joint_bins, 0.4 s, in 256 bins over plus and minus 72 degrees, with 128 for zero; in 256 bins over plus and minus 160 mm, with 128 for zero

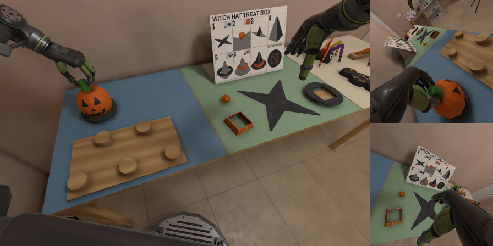R joints 86 43 -49 104 -116 106 -134, 512 -218 295, 0 0 -100, 100 0 0, 96, tips 15 -12 123, 21 106 124, 4 106 125, -13 107 122, -28 104 102. L joints 98 61 -96 52 129 -88 -82, 511 452 154, -1 0 -100, -29 96 1, 27, tips 15 -24 124, 21 -68 125, 4 -65 125, -12 -61 122, -27 -64 110. Torso joints 334. Base. Camera 98 12 516, 61 9 -79, 15 -99 0

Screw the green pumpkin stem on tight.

128 128 128 128 128 128 128 255 128 128 128 128 128 128 128 128 128 128 128 128 128 128 128 135 152 124 176 91 172 220 89 128 129 128 128 127 128 128 125 128 128 124 128 128 124 128 129 128 128 128
